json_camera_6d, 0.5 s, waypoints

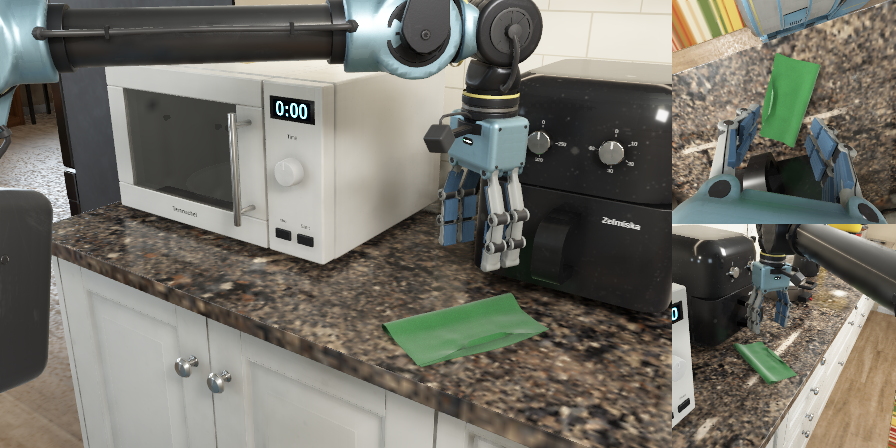R 175 22 797, 0 93 35, -42 -32 85, 75. Camera 434, 0 -93 -36
{"arm": {"position": [0.175, 0.022, 0.797], "rotation": [-0.906, 0.148, -0.397, -0.424, -0.322, 0.846], "gripper": 0.075}}

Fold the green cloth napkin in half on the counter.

{"done": true}
